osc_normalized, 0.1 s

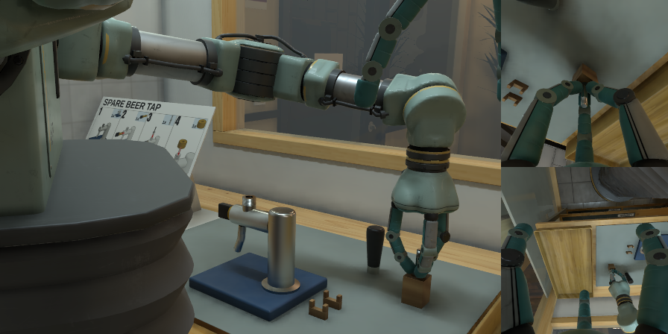R 421 -139 350, 0 0 -100, 0 100 0, 142, tips 0 -82 147, 71 41 147, -71 41 147. L 594 145 71, 0 0 -100, 98 18 0, 5, tips 0 11 148, 10 -6 148, -8 -4 148. Base. Camera 137 -469 379, 29 93 -21, 96 -30 1

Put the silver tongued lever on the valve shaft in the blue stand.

[0.000, 0.000, 0.000, 0.000, 0.000, 0.000, -1.00, 0.000, 0.000, 0.000, 0.000, 0.000, 0.000, 0.000, 0.000, 0.000, 0.000, -0.002, 0.039, 0.000, 0.000, 0.000, 1.00, 0.000, -0.022, -0.015, -0.030, 0.017, -0.019, 0.031, 0.014, -0.018, 0.000, 0.000, 0.000]
